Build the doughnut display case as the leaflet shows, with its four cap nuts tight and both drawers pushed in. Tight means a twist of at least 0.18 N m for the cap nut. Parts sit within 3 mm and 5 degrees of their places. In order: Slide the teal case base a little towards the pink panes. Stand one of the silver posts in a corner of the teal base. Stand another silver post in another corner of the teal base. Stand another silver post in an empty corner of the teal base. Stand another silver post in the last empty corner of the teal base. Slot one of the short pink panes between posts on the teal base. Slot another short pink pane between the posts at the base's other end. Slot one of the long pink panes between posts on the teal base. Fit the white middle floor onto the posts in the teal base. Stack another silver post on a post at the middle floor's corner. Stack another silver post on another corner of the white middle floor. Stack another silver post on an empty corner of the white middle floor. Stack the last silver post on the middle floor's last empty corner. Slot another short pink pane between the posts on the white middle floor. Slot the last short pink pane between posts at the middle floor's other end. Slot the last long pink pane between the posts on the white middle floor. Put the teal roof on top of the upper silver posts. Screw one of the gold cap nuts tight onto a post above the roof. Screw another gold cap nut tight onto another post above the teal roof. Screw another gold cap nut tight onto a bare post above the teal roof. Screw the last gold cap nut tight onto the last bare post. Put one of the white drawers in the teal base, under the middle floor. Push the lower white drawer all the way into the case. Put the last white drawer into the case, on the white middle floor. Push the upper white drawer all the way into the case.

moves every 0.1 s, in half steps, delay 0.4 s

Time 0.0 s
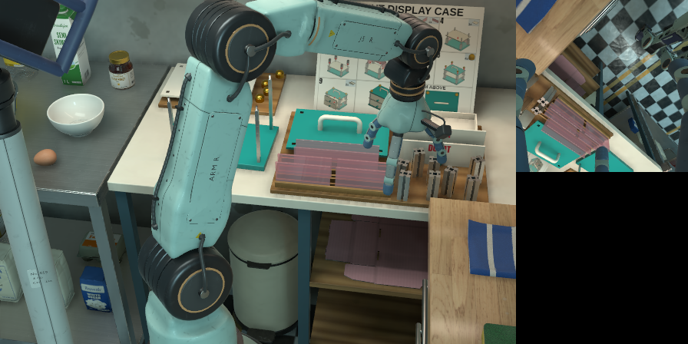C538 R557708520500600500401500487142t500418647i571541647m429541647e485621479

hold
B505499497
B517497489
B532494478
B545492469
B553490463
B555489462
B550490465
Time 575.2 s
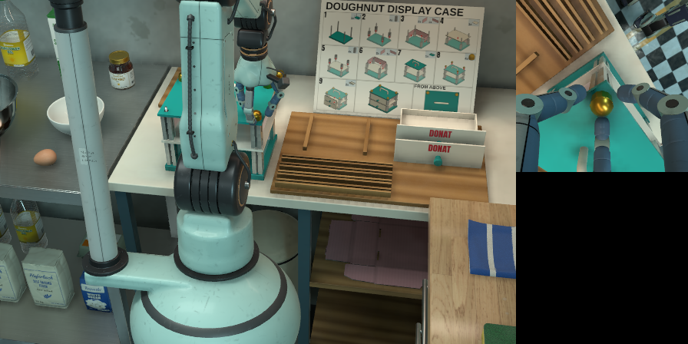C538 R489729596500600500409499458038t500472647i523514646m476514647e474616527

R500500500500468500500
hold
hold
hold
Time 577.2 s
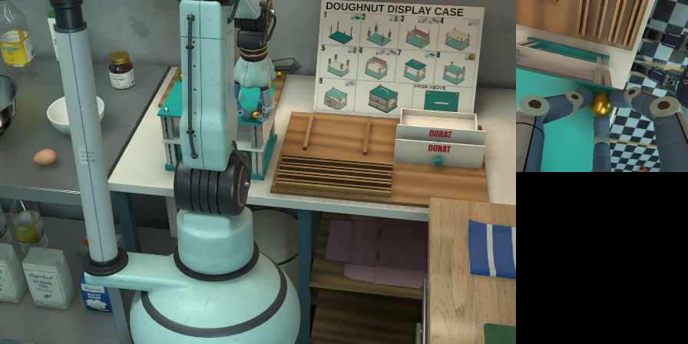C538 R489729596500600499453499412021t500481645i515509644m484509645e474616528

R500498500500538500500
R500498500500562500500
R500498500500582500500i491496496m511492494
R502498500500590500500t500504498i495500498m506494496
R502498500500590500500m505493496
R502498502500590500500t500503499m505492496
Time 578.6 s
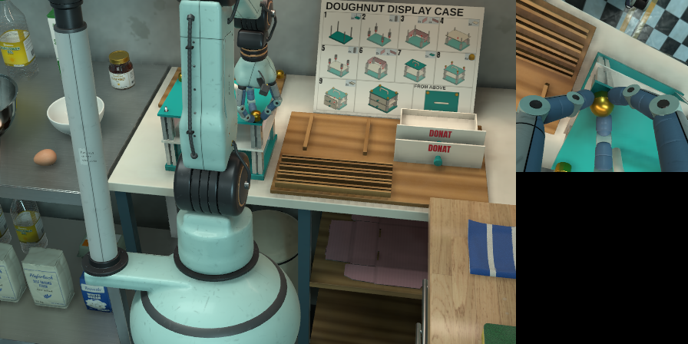C538 R489729597499600500410499543020t500482644i517505644m486511644e474616527

Ri490497495
Ri493494496m509490493
R504500500500498500500
Rt500512495i488491493m515487490
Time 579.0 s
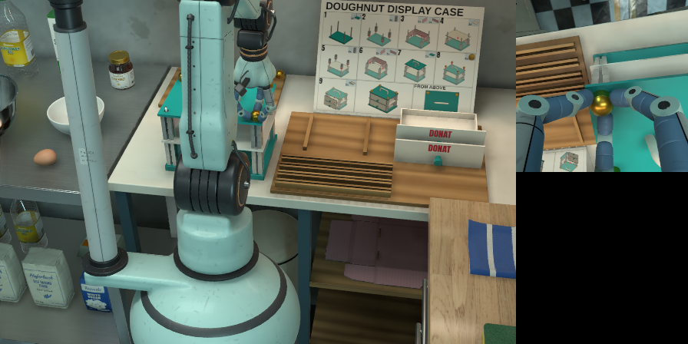C538 R489729597499600500418499557019t500481644i513511644m485509644e474616528

R502500500t500516492i482487488m521484485
Rt500517492i482486488
R502502500t500517491i483486488
Rm521484485
R500502500i484486488
Ri484485488
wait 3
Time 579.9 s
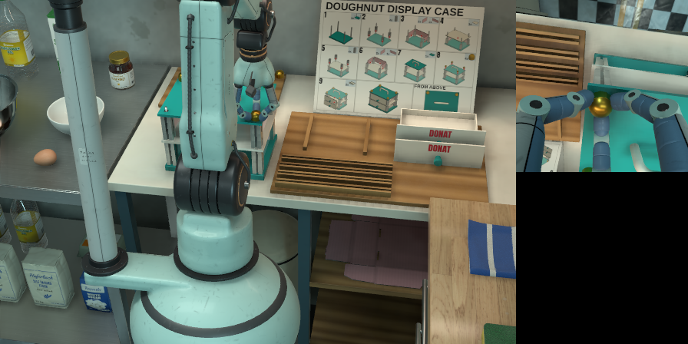C538 R489730597499600500417499556018t500482644i512510643m485508644e474616528

Ri485485489m521485485
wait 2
Rt500521488i481482485m525484481
Rt500524486i478480481m529482477
Rt500524485i477479480m529482476
R500502500500500500500
R500502500500504500500
R500502500500510500500
R500502500500512500500i478478481
R500502500500514502500
R500502498500514502500
R500502498500512500500
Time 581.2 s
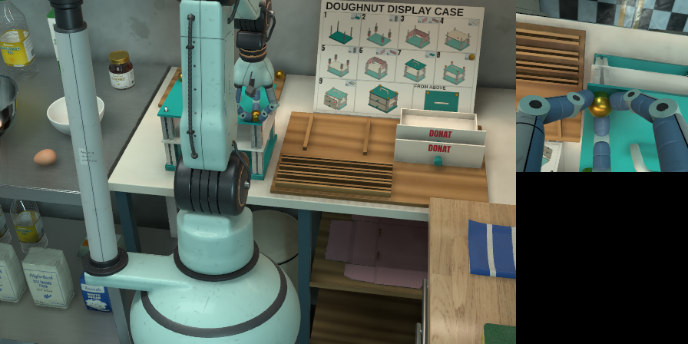C538 R489730597500600500418500557017t500482644i512510643m486508643e474616528

R500502498500512500500
R500502498500514500500t500525484i476480480m526480477
R500500498500514500500
R500500498500514500500
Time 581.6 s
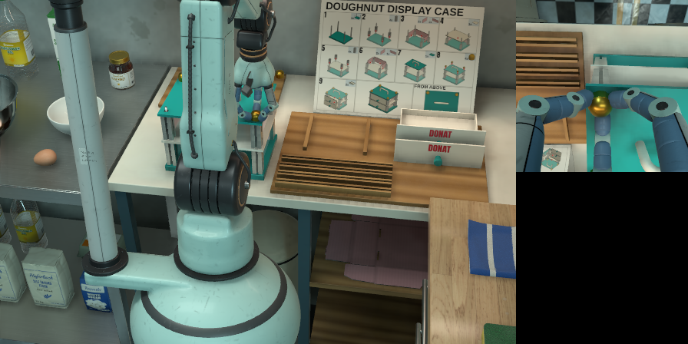C538 R489730597499600500424499565017t500482644i514508644m487509643e474616528

R498500498500514500500
R498500496500514500500
R498500496500514500500t500525485i474483480m523479478
R498502496500514500500
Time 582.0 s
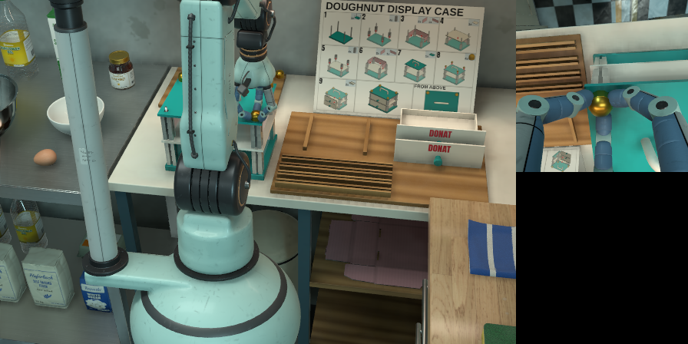C538 R489730597499600500431500572017t500482644i515507644m488509643e474616528

R498502496500510500500
R498500496502508502500i473485480m521477479
R498500496502506502500
R498502494500506500500
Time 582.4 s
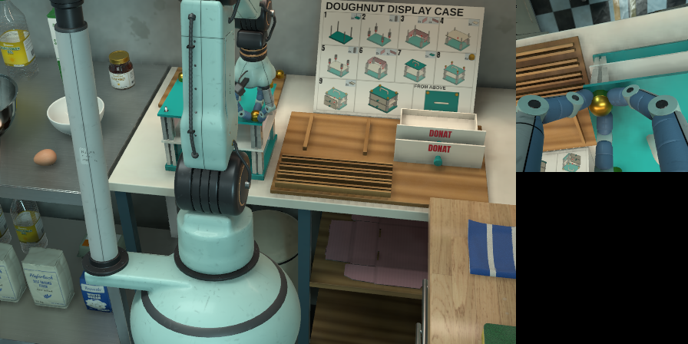C538 R489730597500600500438500579017t500481644i516505644m490510643e474616528

R500500498500500500500i472486480m520476479
hold
hold
Ri472487480m519475479
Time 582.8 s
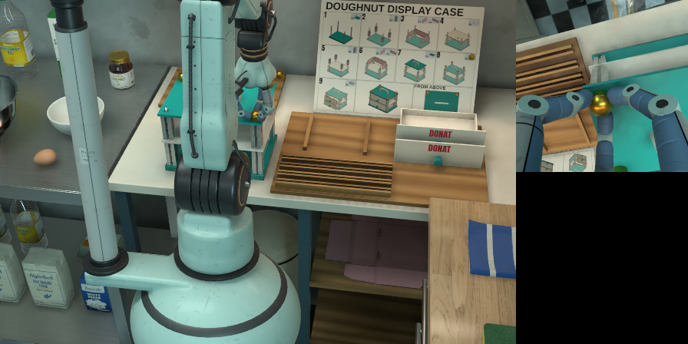C538 R489730597499600501442499581017t500481644i516505644m490510643e474616528

R498500498
hold
R498500498500504500500i471488480m519474479
R498500498500508500500
hold
R500500498502506500500t501525484m518473479
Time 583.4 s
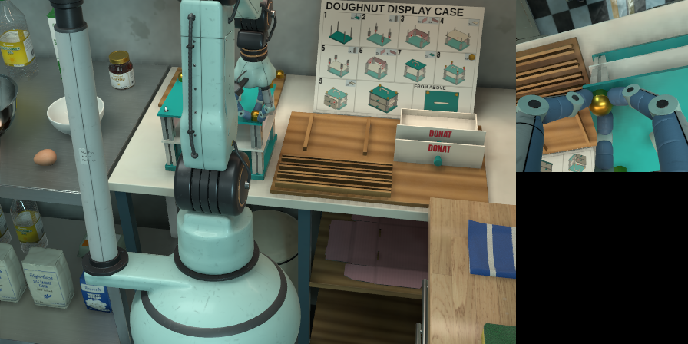C538 R489730597499600500441499581017t500481644i516506644m490510643e474616528

R500500500500500500500
hold
Rt501526484i472487481
hold
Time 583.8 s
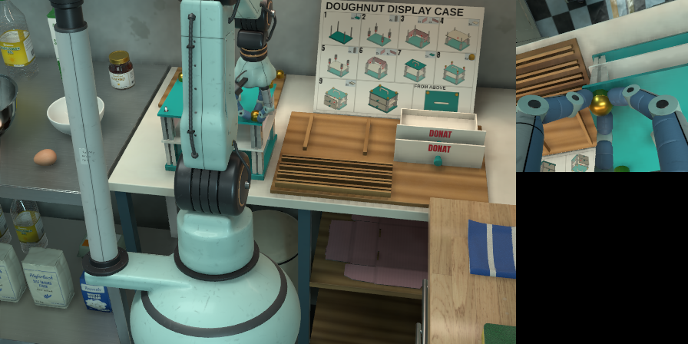C538 R489730597499600500444499583017t500481644i516506644m490510643e474616528

hold
R500500500500506500500t501526484m518473479
R500500500500512500500
R500500500500514500500
R500500500500514500500
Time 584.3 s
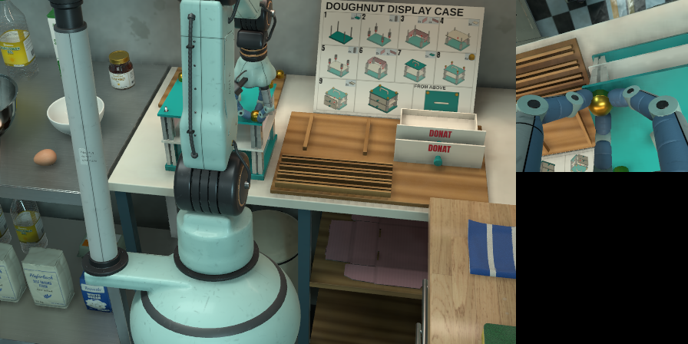C538 R489730597499600500443500582017t500481644i515507644m489508643e474616528

R500500500500512500500t501526484i472489481
R500500500500498500500t501526484m517472479
Rt501526484
Rt501526484
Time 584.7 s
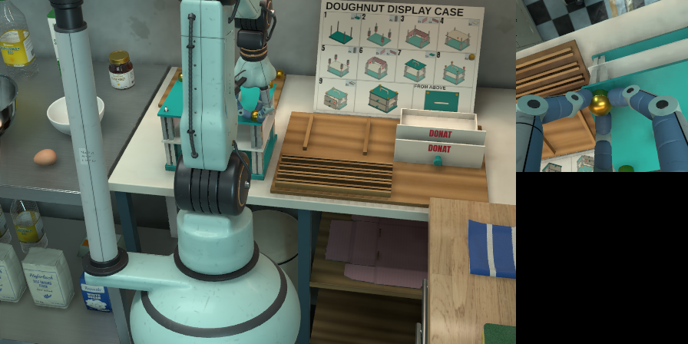C538 R489730597500600500449500586017t500481644i515506644m489508643e474616528

Rt501526484
Rt501526484
Rt501519490i480492488m516481486
R500498500t500506497i494497497m504494497
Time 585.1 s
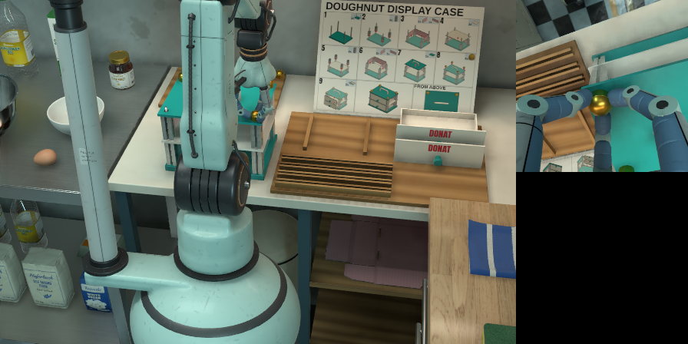C538 R489730597500600500448500585017t500480644i515507644m488508643e474616529

R500496500t500499500i501501500m499500500
Rt500497500i502502500m497501500
Rt500495500i505504500m494502500
Rt500492501i508506501m489504501
Rt500493502i507506502m489505502
R500498500t500497502
R500484500t500499501m496502502
R500472506502498500500i501501501
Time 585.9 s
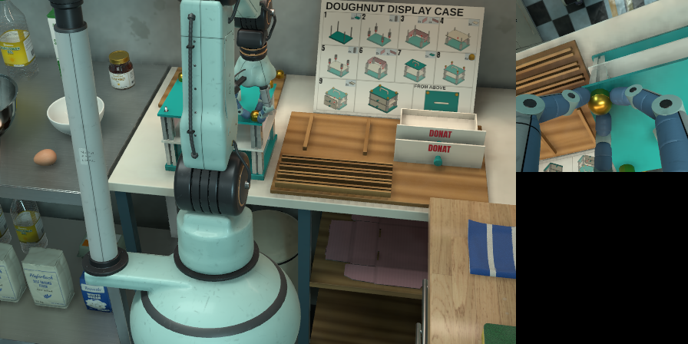C538 R489729597499600500448500586027t500475644i519509644m484510644e474616528

R503466522506494498500
R508464538508492497500
R511466551510492497500
R514472557512490497500
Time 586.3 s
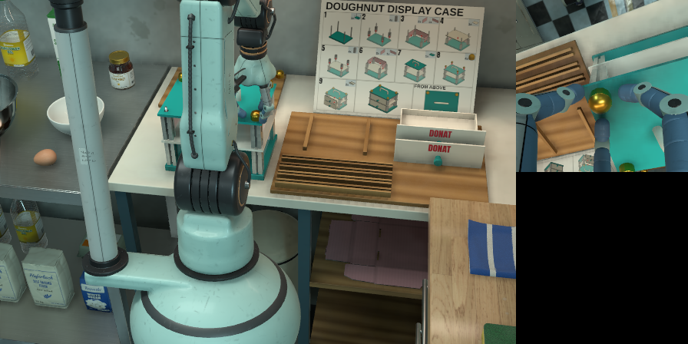C538 R489727598500600500448500586042t500470646i525514646m475515646e474616526

R514476559514490497500
R512478559514490497500
R508486562516490495500
R504494564520492493500
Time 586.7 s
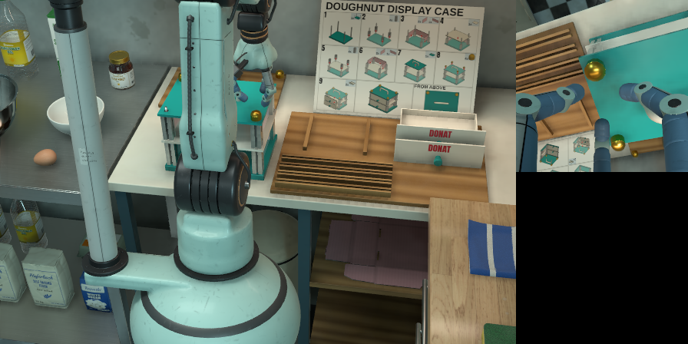C538 R491719607501600506444495582043t500470646i526515647m474515647e474616528

R500498564520492493500
R500502566520492495500
R500504566522492495500
R500506566522492495500
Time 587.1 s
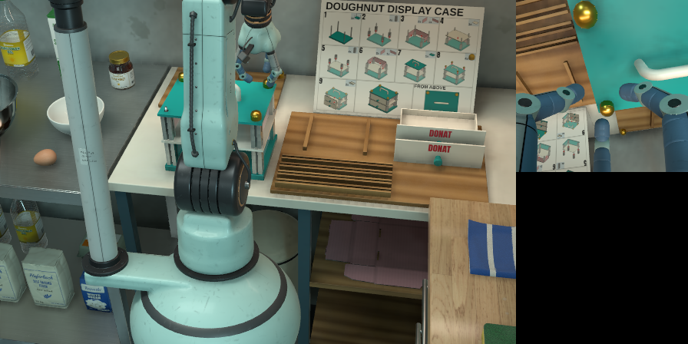C538 R493716620503598517437489577043t500470646i526515647m474515647e475617533

R498508566522490493500
R498510564520490493500t500501500i498499500m502499500
R498516562518492495500i499500500m501500500
R498526558514494495500i498499500m501499500
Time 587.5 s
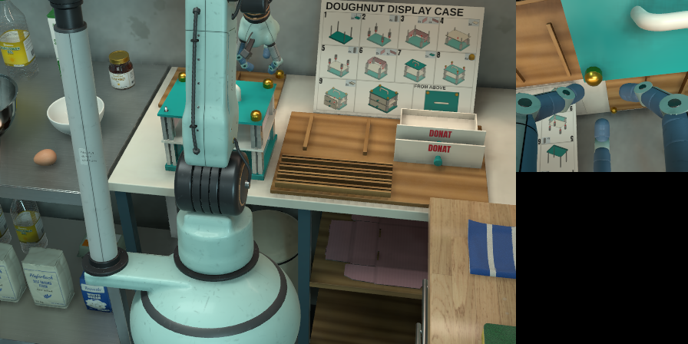C538 R494716635506595532432481571043t500470646i526515647m474515647e476619539

R496534556512496495500t500504499i494497498m505497498
R496538556512496495500t500501500i499499500m501499500
R496540556512494495500t500504499i495497498m505497498
R498540554510494495500t500499501i501500501m499501501
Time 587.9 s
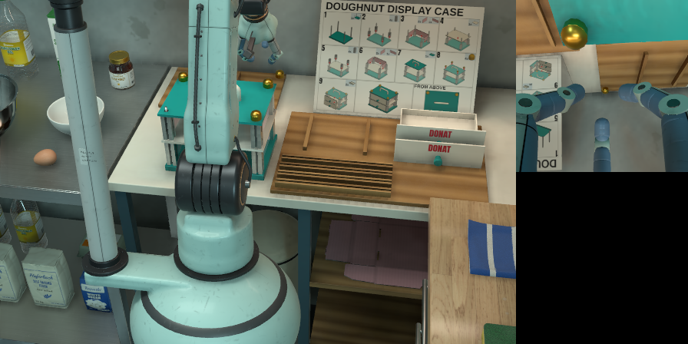C538 R493719649508590544427476564041t500471646i525514647m475515647e476622547

R501542552508496495500t500500501i502501501
R505544548506498498500t500499501m498501501
R509546546
R513546545
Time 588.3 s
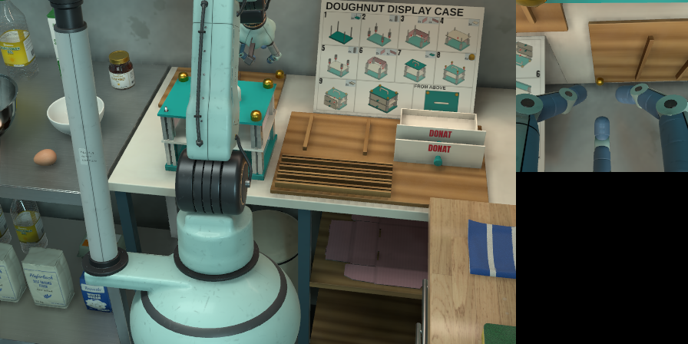C538 R492727661509586551424474559033t500474646i521512646m479512645e477628558

R515548545
R515548545
R513546547
R513546549
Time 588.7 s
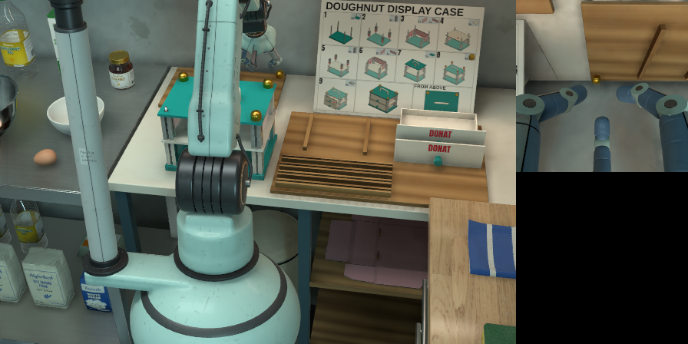C538 R494736672510584553422473557037t500473647i523513647m477513646e479636569

R515540551498500500500
R516534553496500500500
R516534557496500500500
R516532559496500500500
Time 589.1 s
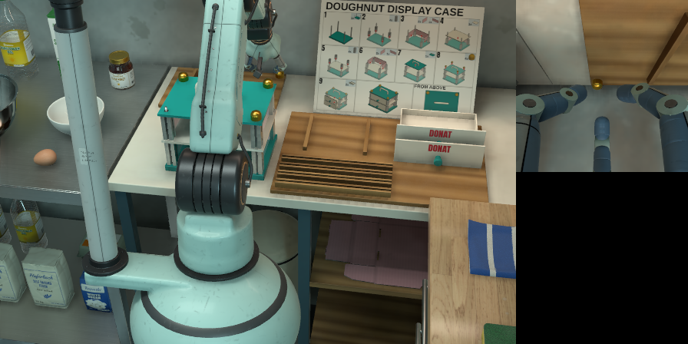C538 R497747682510584553422473557037t500473647i523513647m477513646e481646579

R518530559496500502500
R518532557496500502500
R513534547494500500500
R508534536494500500500
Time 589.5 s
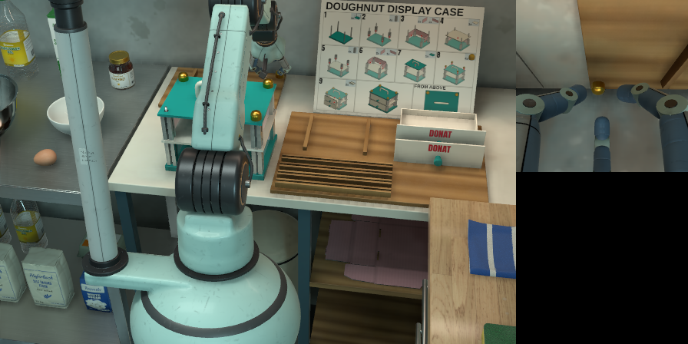C538 R500755694509586550422475558037t500473647i523513647m477513646e483660589

R505530522496500500500
R503524510
R500512504
hold
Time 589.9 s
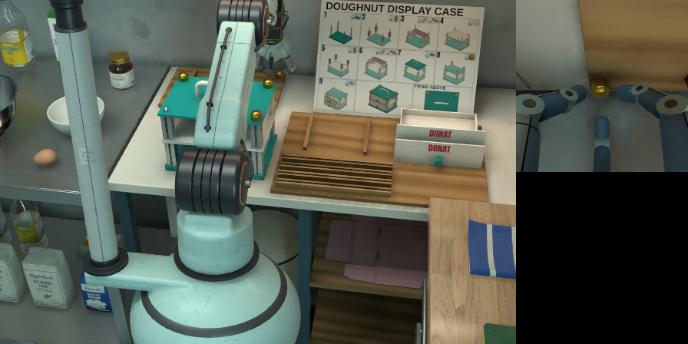C538 R503762705509589546423477559037t500473647i523513647m477513646e485677597

R500500500
hold
Rt500502499i498499499m501499499
R500502502t500501500i499500500m501500500
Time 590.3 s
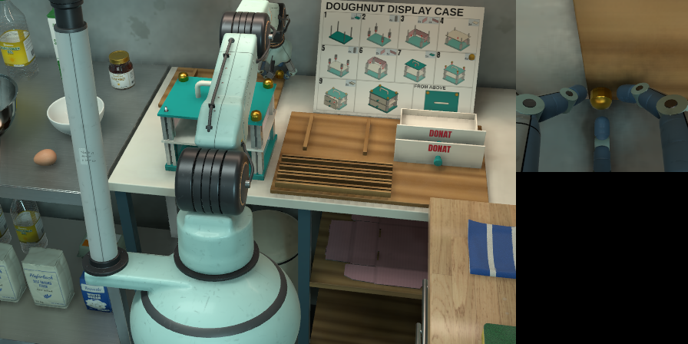C538 R504766707508589545423478559037t500473647i523513647m477513646e485681598

R500504502
R502506502
R502506502t500501500i499499500
R502506502t500505498i494496497m505497498
R500504502t500501500i499499500m500499500
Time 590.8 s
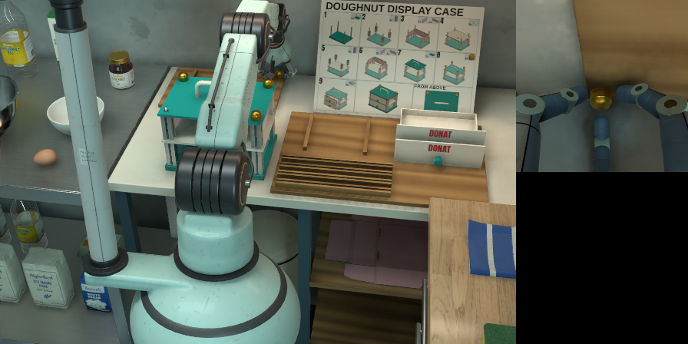C538 R504766708508589545423477559035t500474647i522513647m478513646e485682598

R500504502t500505499i494497498m505496498
Rt500498501i502501501m499500501
R500502500i504502502m499501501
hold
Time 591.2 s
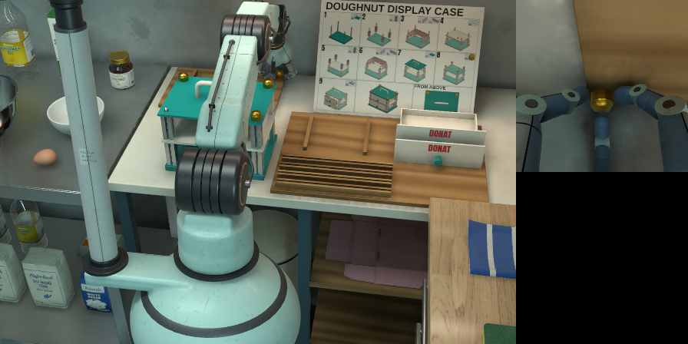C538 R504767708508589545423477559029t500477646i519511645m480512645e485683599

Rt500499500i506503502
Ri506503502
Rt500507500i498498502m506497500
Rt500512500i492495501m510494500
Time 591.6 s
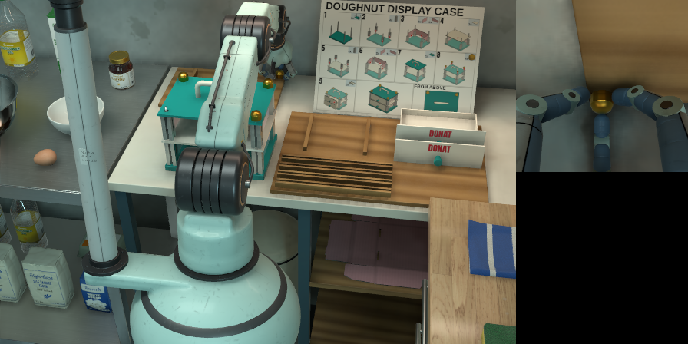C538 R504767708508589545423477559031t500475646i518511646m479512646e485683599

Rt500509500i494496501m507496500
Rt500503498i497497498m504497498
Rt500507495i493495494m509495494
Rt500510494i489493492m513493492
Rm512494494
Ri490495495m510494494
